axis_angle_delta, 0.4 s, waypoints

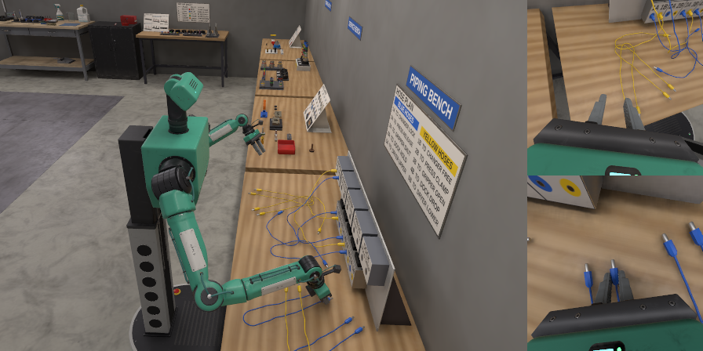R 654 -333 22, 39 15 -91, 38 -93 0, 14. L 383 554 219, 55 -27 -79, -44 -90 0, 33. Base. Camera 387 -1402 1184, 1 87 -50, 100 1 3

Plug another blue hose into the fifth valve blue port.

right position: -0.7 1.9 7.1; rotation: 0.12 0.00 -0.99 3.6; gripper: 0.0
left position: -0.1 0.0 0.0
base: 0.0 0.0 0.0
